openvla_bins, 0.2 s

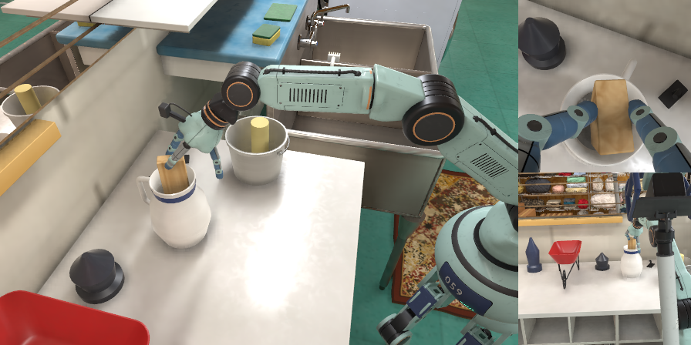R -191 -27 855, -64 54 54, 30 -47 83, 87, tips 0 -15 149, 17 20 156, -98 56 126. Camera 832, -1 -72 -69

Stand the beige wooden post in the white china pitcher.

126 141 140 125 135 119 130 128 128 128 128 128 128 128 128 128
